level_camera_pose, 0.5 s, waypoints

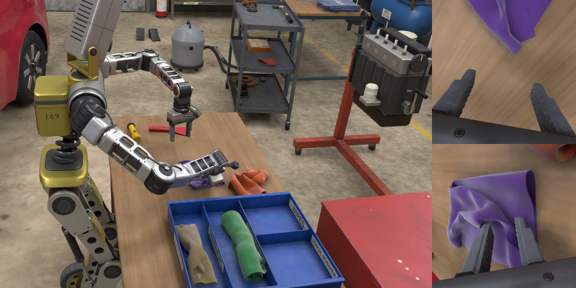R 50 1098 1681, -12 77 62, 41 61 -68, 28. L -74 1002 1836, -1 100 0, -78 0 -62, 70. Base. Camera 1130, 4 49 87, 100 -7 0
R513774670488577562541561432028 L481751709499600500422500438070 B500500500

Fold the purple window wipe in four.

R511765665487585550554549431041 L481750709
